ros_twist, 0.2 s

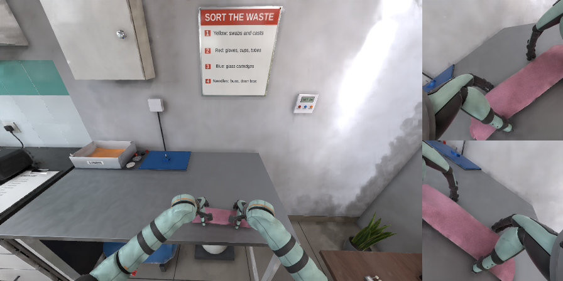R 472 -95 18, 2 24 -97, 100 -7 0, 76, tips 13 -4 105, 17 83 106, 3 85 105. L 482 38 16, -2 -24 -97, -100 7 0, 76, tips 12 4 105, 18 -84 106, 4 -85 105. Base. Head 1 27. Camera 109 2 598, 87 2 -50, 2 -100 0

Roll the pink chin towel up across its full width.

right_twist: {linear: {x: 0.000, y: -0.003, z: 0.006}, angular: {x: 0.00, y: 0.00, z: 0.00}}
right_gripper: {position: 0.068}
right_thumb: {thumb_x: 0.000, thumb_y: -0.010, thumb_z: -0.007}
right_index: {index_x: 0.001, index_y: -0.007, index_z: -0.002}
right_middle: {middle_x: 0.000, middle_y: -0.020, middle_z: 0.000}
left_twist: {linear: {x: 0.000, y: 0.002, z: 0.003}, angular: {x: 0.00, y: 0.00, z: 0.00}}
left_gripper: {position: 0.069}
left_thumb: {thumb_x: -0.002, thumb_y: 0.010, thumb_z: -0.007}
left_index: {index_x: 0.000, index_y: 0.007, index_z: -0.002}
left_middle: {middle_x: 0.000, middle_y: 0.020, middle_z: 0.000}
cmd_vel: {linear: {x: 0.000, y: 0.000}, angular: {z: 0.00}}
head: {pan: 0.00, tilt: 0.00}
